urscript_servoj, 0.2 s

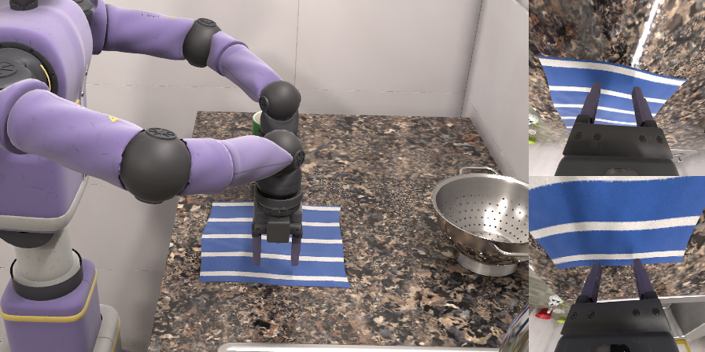R joints 89 33 -103 86 -93 74 -38, 400 -120 38, 0 0 -100, 100 2 0, 46. L joints 80 23 -90 80 78 -83 -31, 403 62 36, 0 0 -100, 100 2 0, 46. Torso joints 429. Camera 371 -963 671, 1 86 -50, 100 0 2
servoj([1.5533, 0.5831, -1.8045, 1.4975, -1.6150, 1.2957, -0.6610]) # right
rq_move(82) # right
servoj([1.3931, 0.4046, -1.5654, 1.3972, 1.3672, -1.4468, -0.5490]) # left
rq_move(82) # left
set_torso([0.429])

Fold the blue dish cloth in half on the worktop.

servoj([1.5470, 0.5803, -1.8059, 1.4901, -1.6193, 1.2885, -0.6507]) # right
servoj([1.3896, 0.4006, -1.5663, 1.3860, 1.3683, -1.4436, -0.5720]) # left
